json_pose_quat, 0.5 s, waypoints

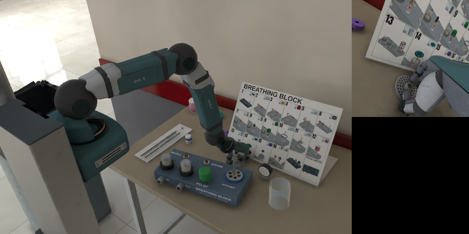R 595 -163 1, 5 10 -99, 89 -46 0, 15, tips 17 26 106, 17 68 107, 6 43 75. Base. Camera -354 -816 996, 58 61 -54, 66 -74 -12
{"arm": {"position": [0.595, -0.163, 0.001], "rotation": [0.029, -0.852, -0.521, -0.044], "gripper": 0.015, "thumb": [0.017, 0.026, 0.106], "index": [0.017, 0.068, 0.107], "middle": [0.006, 0.043, 0.075]}, "base": [0.000, 0.000, 0.000]}

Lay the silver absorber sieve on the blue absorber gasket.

{"arm": {"position": [0.595, -0.163, -0.003], "rotation": [0.028, -0.852, -0.520, -0.044], "thumb": [0.017, 0.025, 0.106]}}
